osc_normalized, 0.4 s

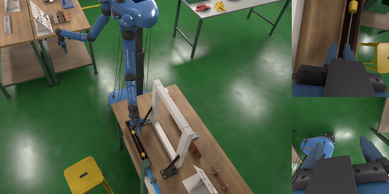R 525 -473 981, 0 0 -100, 0 -100 0, 94. L 331 858 1017, 7 57 -82, 99 -12 0, 19. Base. Camera 755 1614 2521, -34 -54 -77, -87 50 3

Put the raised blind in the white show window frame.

[0.000, 0.000, 0.000, 0.000, 0.000, 0.000, -1.00, 0.020, 0.184, -0.208, -0.003, 0.004, 0.001, 0.60, 0.000, 0.000, 0.000]
